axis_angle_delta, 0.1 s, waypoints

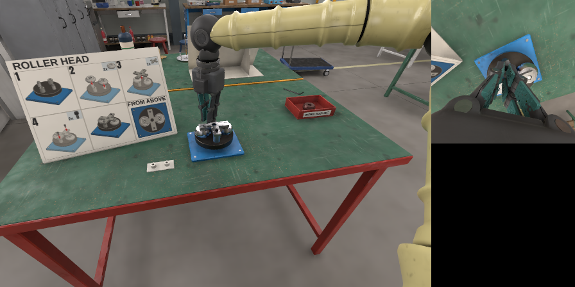R 694 -71 923, 0 0 -100, -61 -79 0, 8. Camera 134 -12 1264, 76 -11 -64, -14 -99 0

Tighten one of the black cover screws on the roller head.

position: 0.6 0.4 -0.1; rotation: -0.02 0.00 -1.00 27.0; gripper: 0.0
